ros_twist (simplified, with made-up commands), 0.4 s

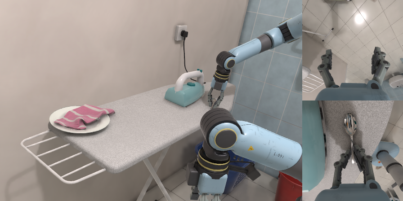R 257 -527 890, 3 -11 -99, -92 38 -7, 8. L 501 242 937, -1 0 -100, 0 100 0, 104. Camera 704 738 1426, -11 -91 -39, -99 7 12

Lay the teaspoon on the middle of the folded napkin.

right_twist: {linear: {x: 0.016, y: 0.030, z: 0.048}, angular: {x: 0.00, y: 0.00, z: 0.00}}
right_gripper: {position: 0.005}
left_twist: {linear: {x: 0.000, y: 0.000, z: 0.000}, angular: {x: 0.00, y: 0.00, z: 0.00}}
left_gripper: {position: 0.104}
